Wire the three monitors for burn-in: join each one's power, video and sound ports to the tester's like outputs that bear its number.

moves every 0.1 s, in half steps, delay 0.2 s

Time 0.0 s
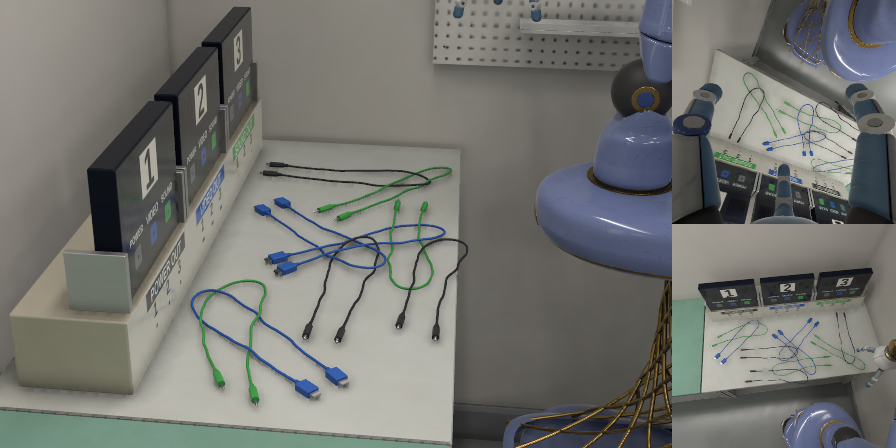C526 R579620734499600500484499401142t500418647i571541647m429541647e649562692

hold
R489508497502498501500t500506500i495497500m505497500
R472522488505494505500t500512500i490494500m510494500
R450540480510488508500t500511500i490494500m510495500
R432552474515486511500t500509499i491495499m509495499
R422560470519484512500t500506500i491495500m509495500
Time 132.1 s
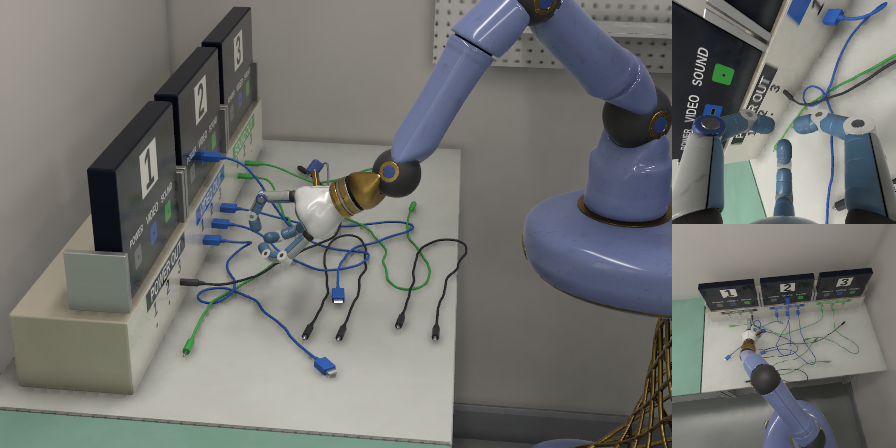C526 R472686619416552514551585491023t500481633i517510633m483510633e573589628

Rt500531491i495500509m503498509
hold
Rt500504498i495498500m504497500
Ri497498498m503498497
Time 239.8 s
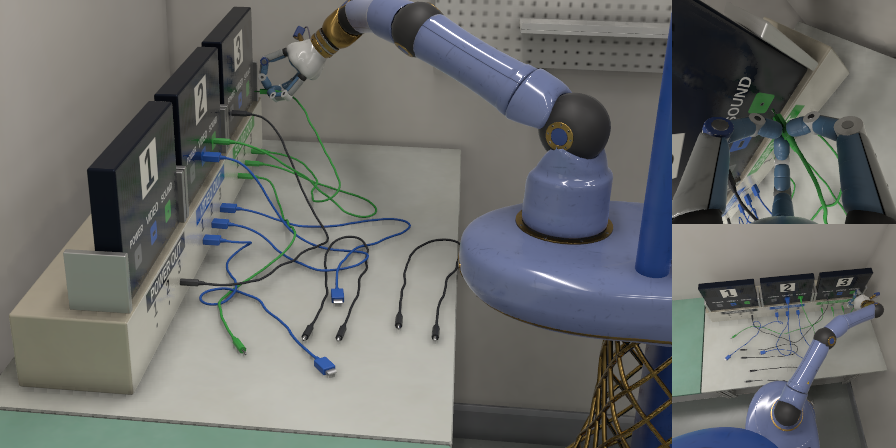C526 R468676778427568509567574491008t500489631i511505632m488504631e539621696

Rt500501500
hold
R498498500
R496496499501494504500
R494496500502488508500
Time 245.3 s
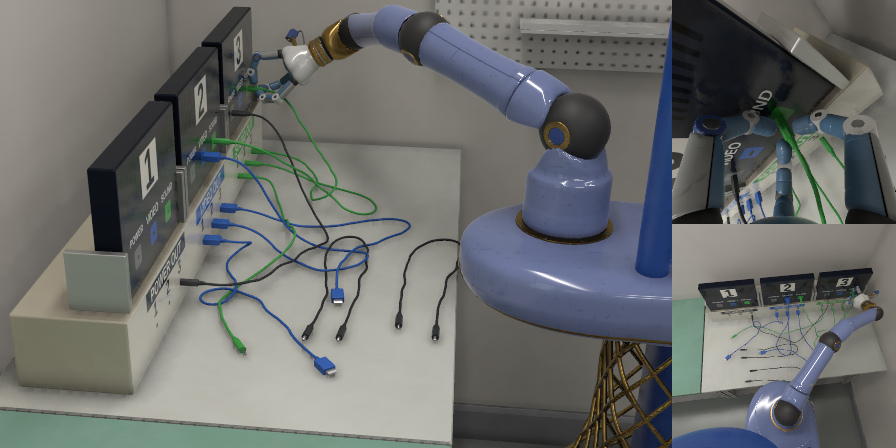C526 R460675779415552504552585500026t500481631i519511632m482511632e543626702

Rt500495502
Rt500495502
Rt500495502
Rt500494503
hold
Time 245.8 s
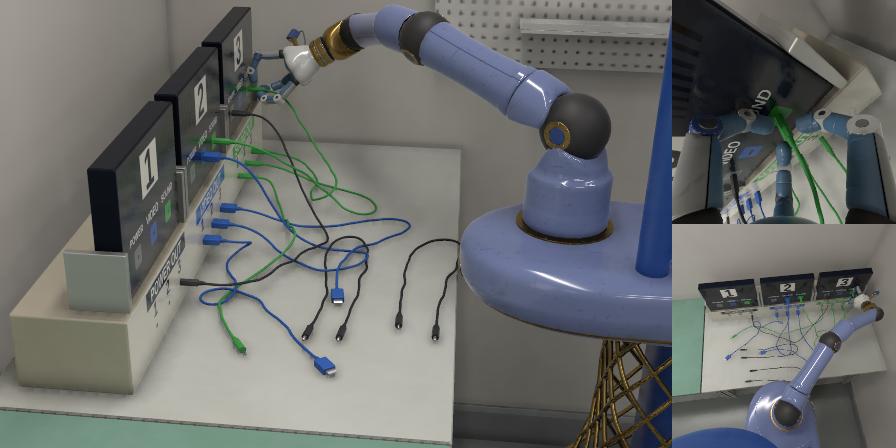C526 R461675779415552504552586500028t500479631i520511632m481511632e543626702

hold
R506486499t500499501
R518474498t500503499i495497498m504498498
R541468490501496496500t500510495i489494493m510494494
R561468479504492493500t500514492i484491489m516491489
R564480451507488488500t500499502i502501503m498501503
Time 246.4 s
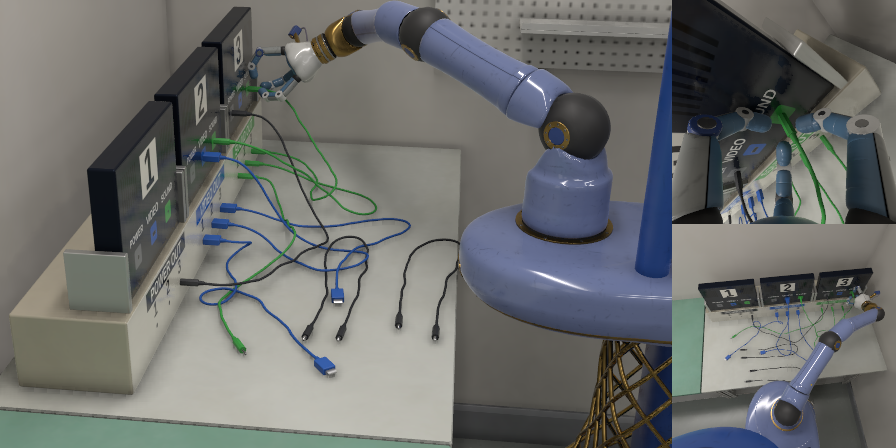C526 R464671779415552503552585500025t500479632i517510631m483510631e544620700

R556494420509484485500i507504506m493504506e485426438
R541506399510480483500e480434427
R529516392510480483500e480444427
R522520391508478482500
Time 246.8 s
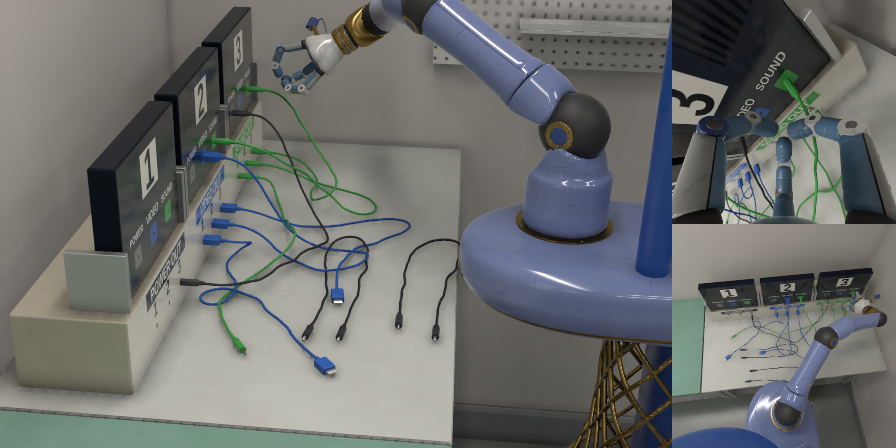C526 R475668769418557500557582508016t500483631i513508630m487508630e542608692

R520522392508478482500
R521522394506478484500
R521520396506476484500e497466437
R521518396506476484500e499468436
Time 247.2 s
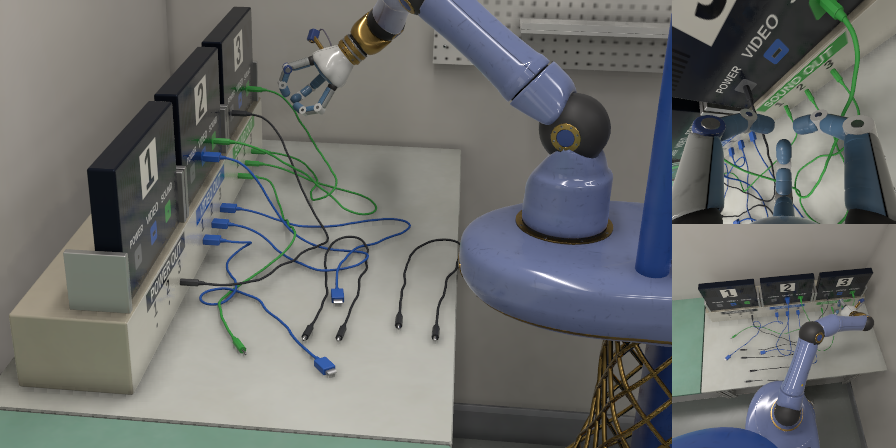C526 R481672746425566494564574523024t500480633i517510632m483510632e539597677

R520516392507476486500e505466437
R520516392505476486500e510468440
R519520392505476486500e510472442
R517520393505474486500e513474443
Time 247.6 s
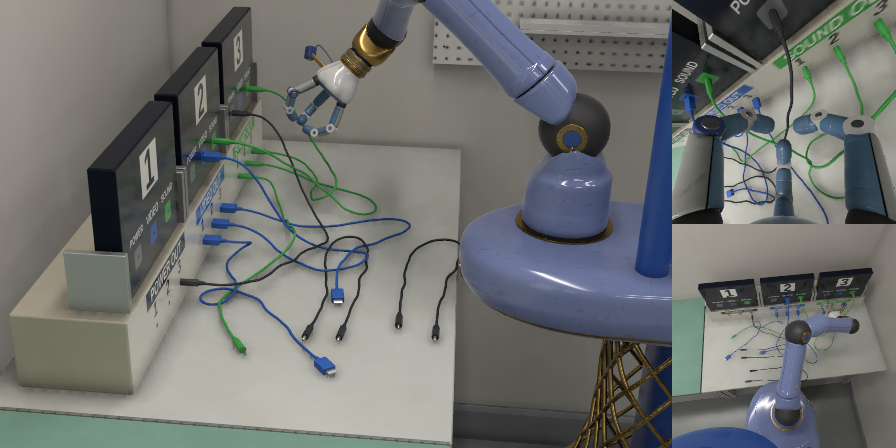C526 R485676724433573487565566537024t500480633i517510632m483510632e540589663

R518518390503474487500e517474444
R520520392503474487500e518476448
R521522396501474489500e519480452
R523522395501474489500e522480455
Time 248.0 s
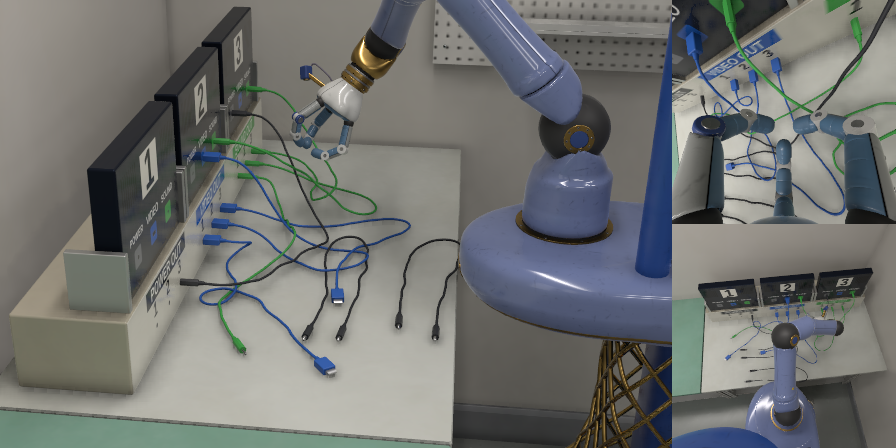C526 R490681698444580478563558552024t500480633i517510632m483510632e544581648

R523518395501476489500e524480455
R520518392501474489500e522482457
R517520393500474492500e519488460
R519520394498474492500
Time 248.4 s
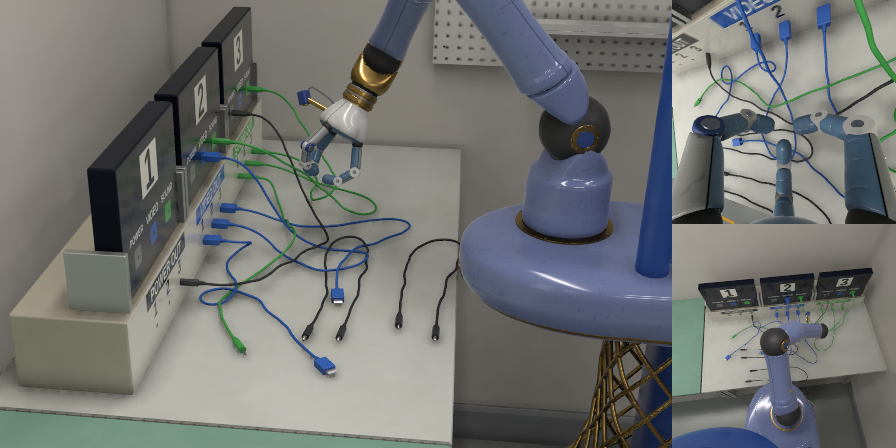C526 R495685678453584471557553562024t500480633i517510632m483510632e548578641

R521518394498474492500
R521518396498474492500
R520518396497474495500
R519518394497474495500e510500465
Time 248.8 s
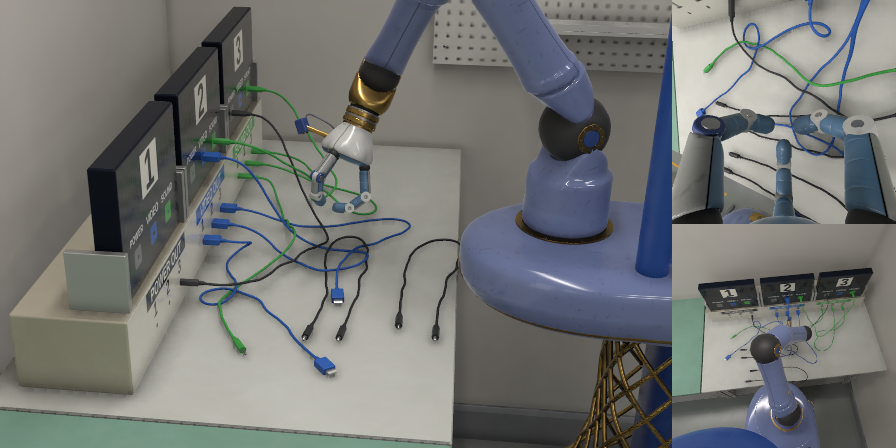C526 R500690652466586463546550573024t500480633i517510632m483510632e554575631

R519518394497474495500
R517520395495476495500
R516522397493476496500
R516530405493476496500
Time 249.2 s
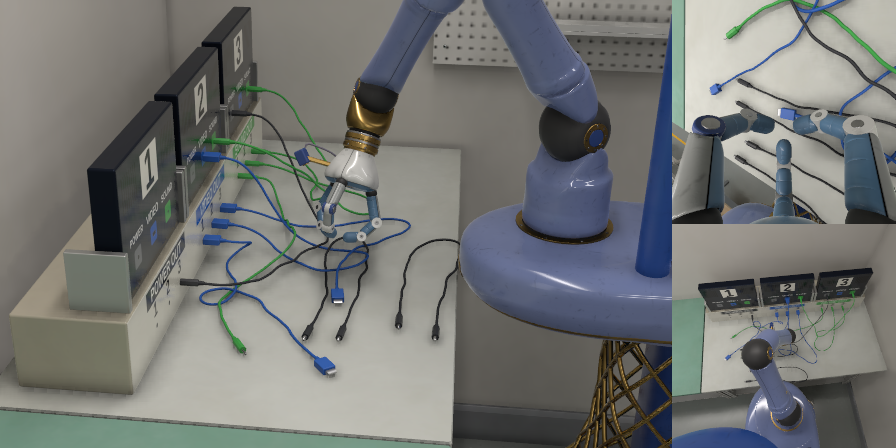C526 R503693632475587457535550580024t500480633i517510632m483510632e556574626

R515536418493478498500
R509540444496484499500e471530468
R502534468498492500500
R499520488498496500500
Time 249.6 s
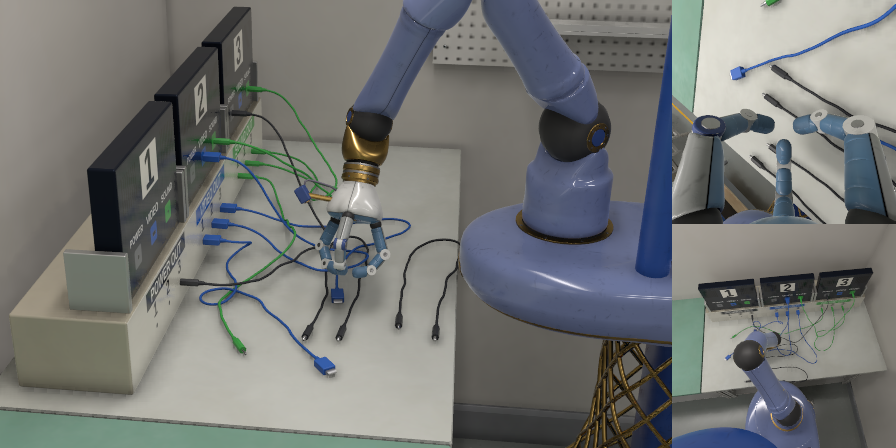C526 R507700612486585450522552582024t500480633i517510632m483510632e553578619

R500506498
hold
hold
R497510486
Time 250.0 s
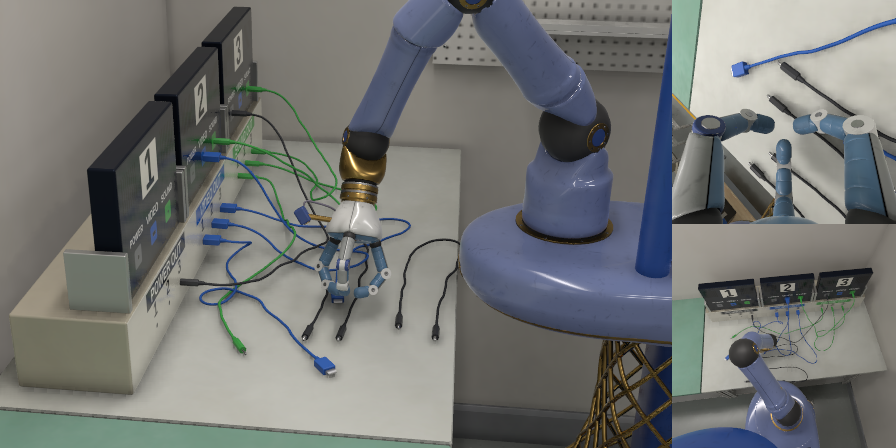C526 R507704607488585448519553583024t500480633i517510632m483510632e549582616

R495522472
R493532463
R490538461
R493538471
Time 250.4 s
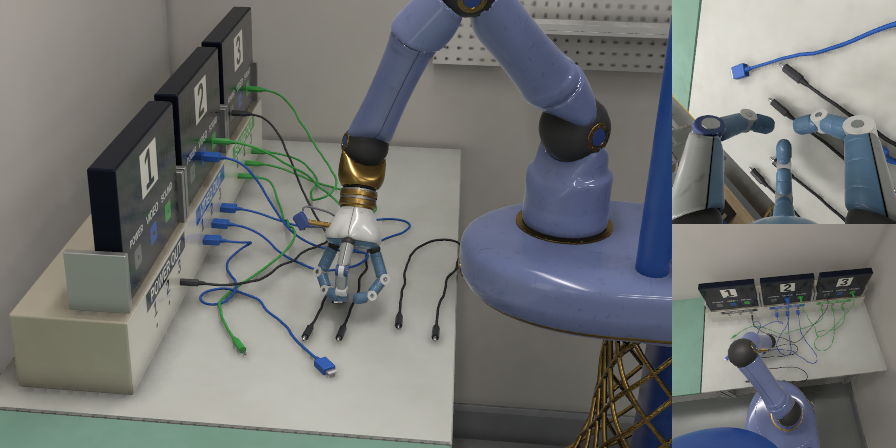C526 R507707605488585448519553583024t500480633i517510632m483510632e548583614

R496536483
R498526492
R499518496
R499514496
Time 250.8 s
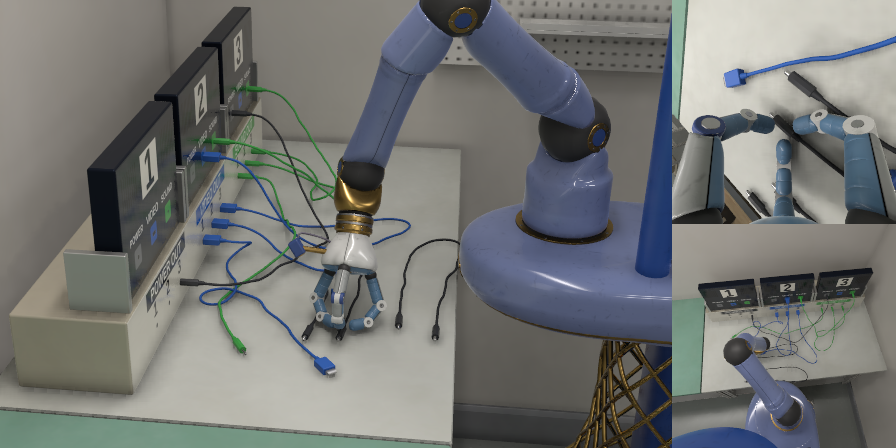C526 R505715598488585448519553583024t500480633i517510632m483510632e544589610

Ri501503502m500503502
Ri501504502m500504502
Ri501505503m500505503
Rt500504499i499503502m502503502
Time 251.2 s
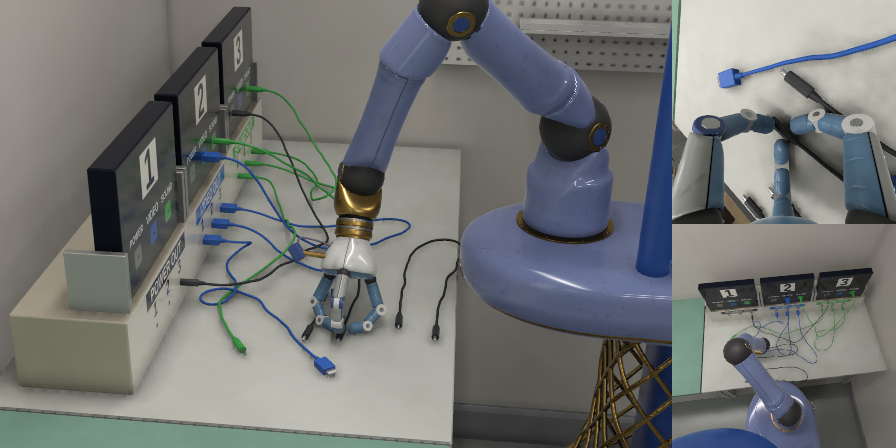C526 R505716598488585449519552583022t500480633i516507631m483507631e543590610

Rt500506500i497501502m504501502
Ri496500501
Rt500499500i496500501m505501501
Ri495500501m505500501
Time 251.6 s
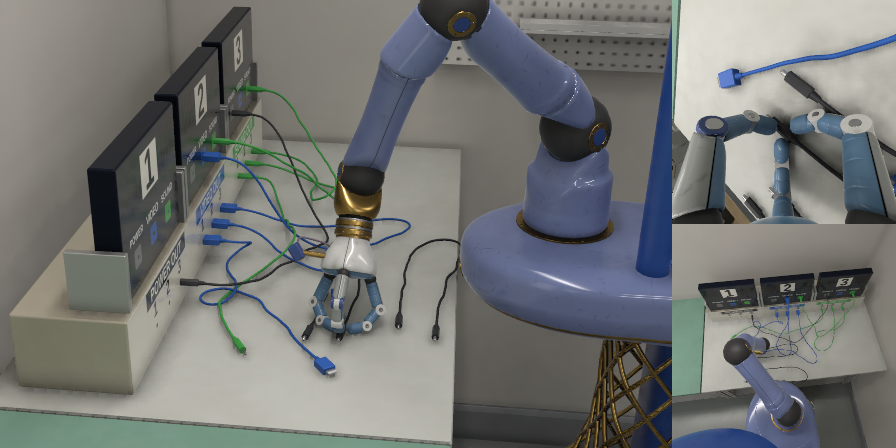C526 R505716598488585449519552583018t500483632i515507632m484506632e543590609

Ri495500501
Rt500503499i496500498m505501498
R499504496t500505499i496501497m505501497
R499498496
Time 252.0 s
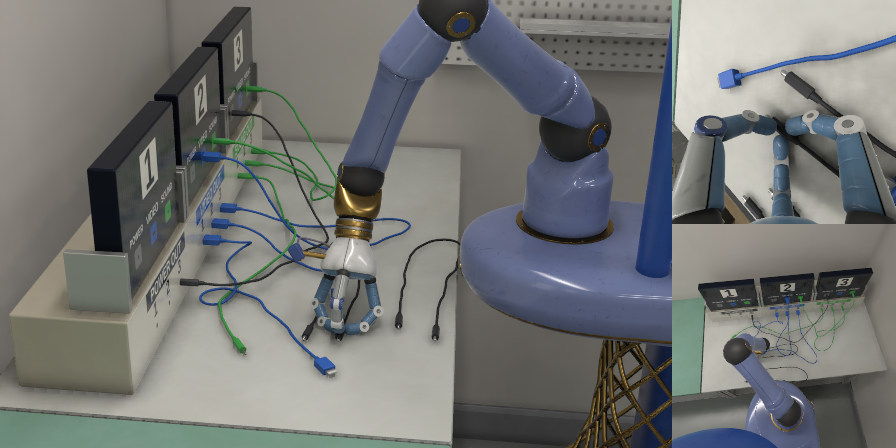C526 R505716598488585449519553583013t500482632i512504632m487503632e543590610

R500486498i496500498
R500476500i495498497m506498497e515484501
R500466500i494498496m507497496e521478503
R500466500t500501499i493497495m507497495
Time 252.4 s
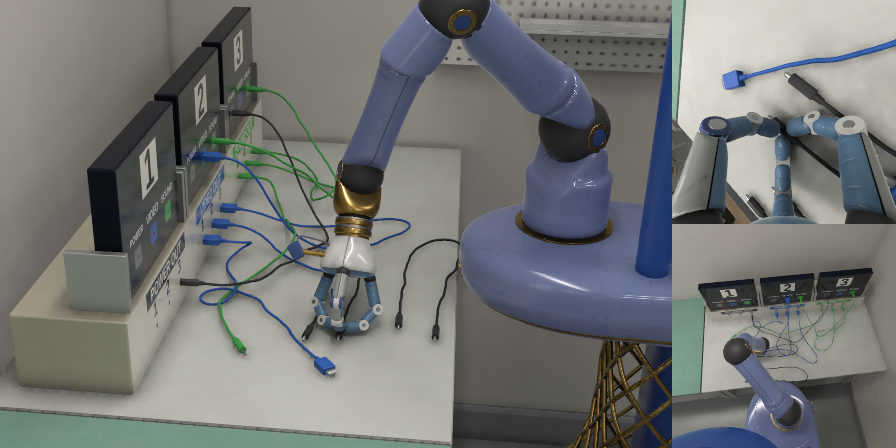C526 R505713598488585448519553583010t500487631i512505632m488505632e545588610

R500478500t500502499i492497495m508497495
R500492500i491497495m509497494
Rt500502499i490497494
Rt500503499m510497493
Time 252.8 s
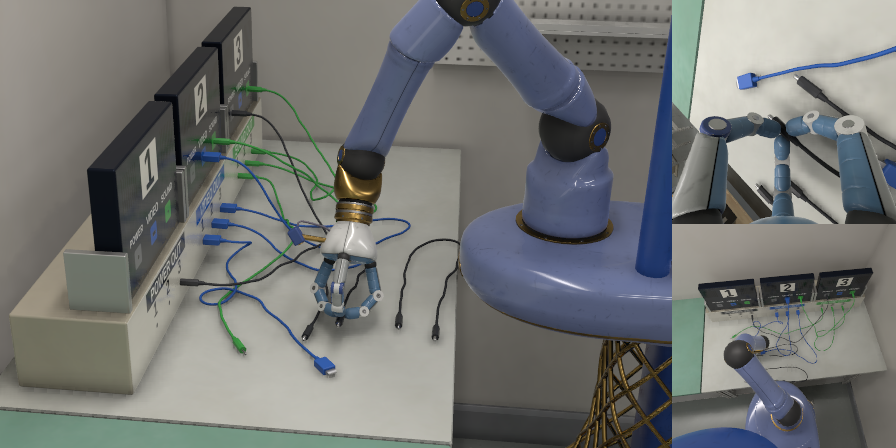C526 R505709598488585448519553583009t500487630i512504632m488504632e548585611

R498498500i489497493m511496492
R488488501i488497492m512496491
R478478503i487496491m513496491
R470478503498510500500t500503499m514496490
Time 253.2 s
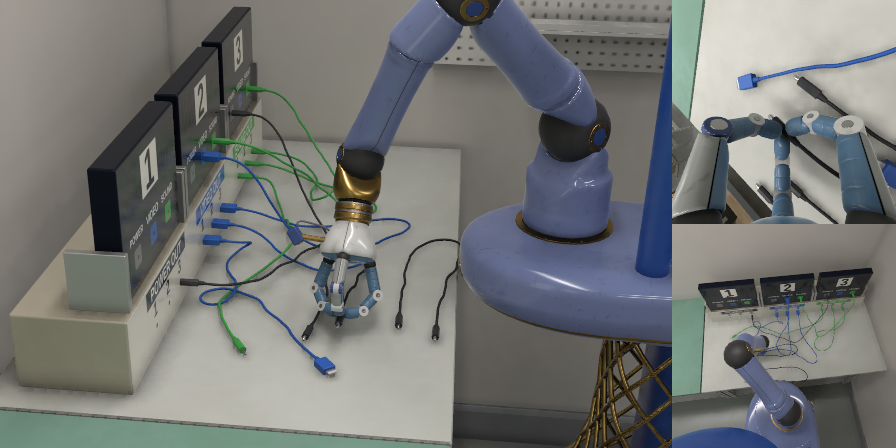C526 R505708598488585448519553583008t500489630i512504632m488504632e548585611

R466484504496524501500i486496490m514495489
R462490503494532501500i485496489m515495489
R458496504493536504500t500504498i484496488m516495488
R456500507493538504500i484495487m517494487
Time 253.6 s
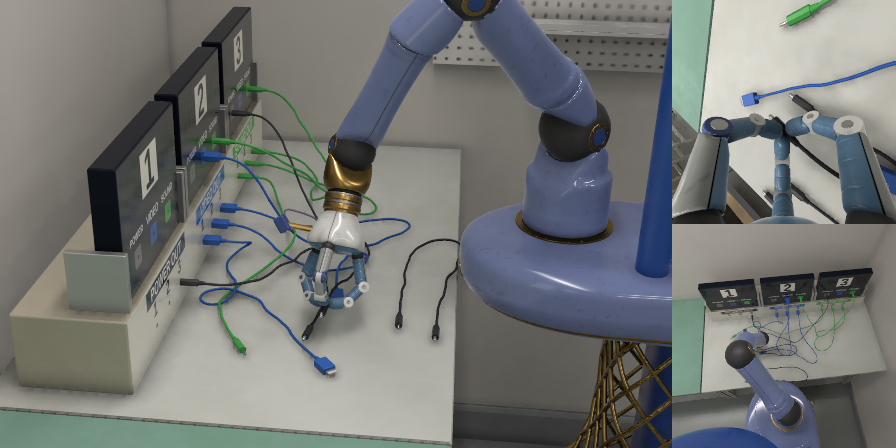C526 R497704599480583448530555578008t500489629i511504632m488504632e549583613

R456502507495538503500i483495486m517494486e498508490
R456502505495538505500t500504499i482495486m518494485
R455502503495540505500i481494485m519494484
R455504503495540505500i481494484
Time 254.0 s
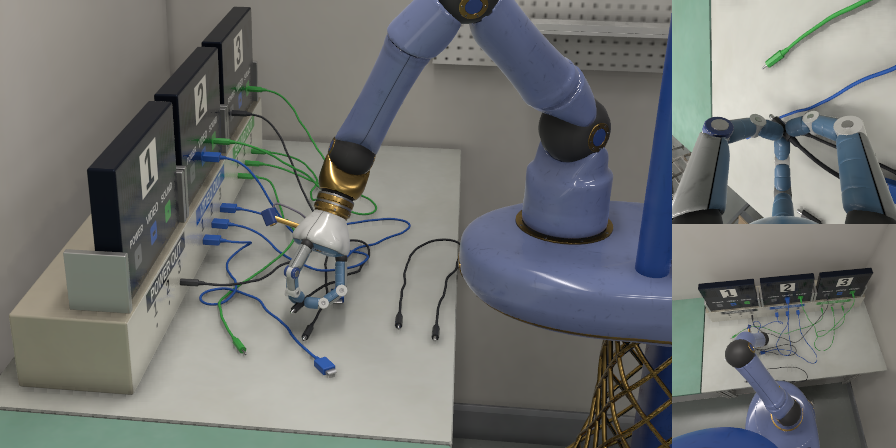C526 R487704600465580452548560564007t500490628i511505632m488504632e548585611

R457504502496538507500t500504499i480494483m520493483
R457504502496538507500m521493482
R455504503496540507500
R455504503498540507500t500503500
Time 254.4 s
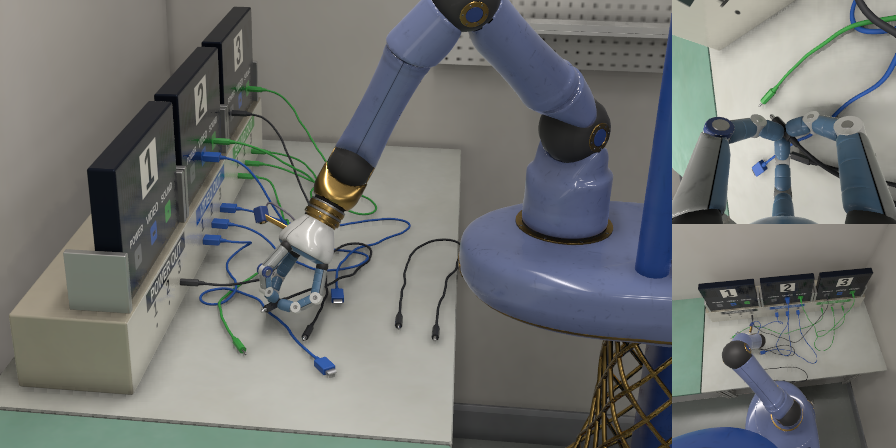C526 R478705601451577460560563548007t500491628i511505632m488505632e547586609

R455502503498538509500m520494483
R458502504498538509500t500502500i480495484
R455502503498540509500e510530448
R455504503500540506500t500502501e516540432
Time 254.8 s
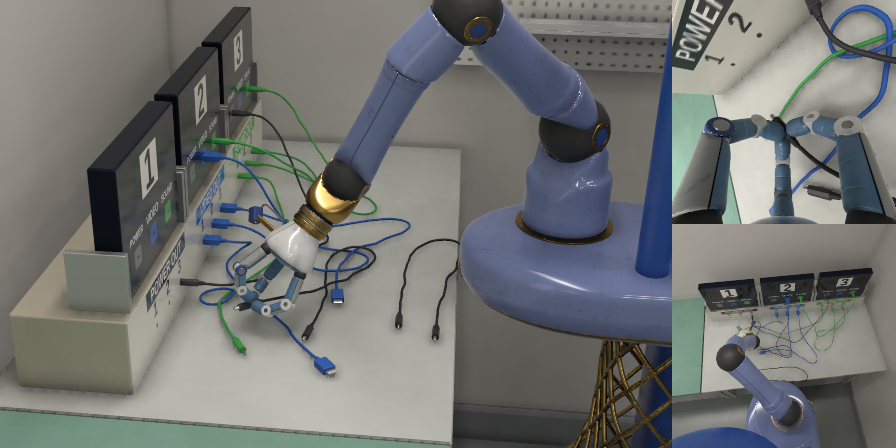C526 R467706602437573476569568526006t500491628i511505632m488505632e548591601

R455504503500538508500t500501501e520552423
R453504503500540508500i481496484m520495483e524560422
R453504501502538508500i481496485m519495484e523564428
R459504500502534508500t500500501e520560439
